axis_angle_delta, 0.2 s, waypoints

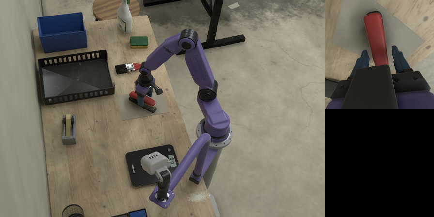R 370 -2 54, 0 0 -100, -3 -100 0, 59. Camera -217 1006 1579, 26 -53 -81, -86 -51 6

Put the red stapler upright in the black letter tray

position: 0.9 -0.1 -2.3; rotation: -0.01 -0.99 -0.15 0.2
